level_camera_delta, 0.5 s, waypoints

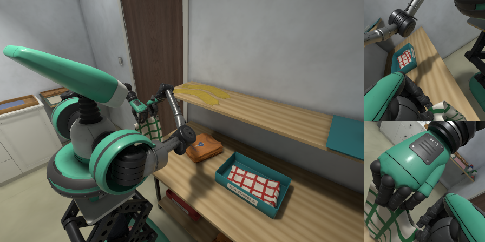R -192 502 923, -2 100 1, -87 -2 49, 0, tips 16 34 124, 21 49 125, 3 47 125, -12 47 122, -28 49 109. L -257 505 842, 1 100 -2, -79 2 61, 0, tips 14 -31 124, 21 -45 124, 2 -46 125, -12 -46 120, -27 -49 109. Base. Camera 786, -1 51 86, 100 1 0

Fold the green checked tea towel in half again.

R500500500t502527489i497483492m502492495l500500500 L500500500500500500500t504472489i497514493m502508496r500501500l500500500 B500500500
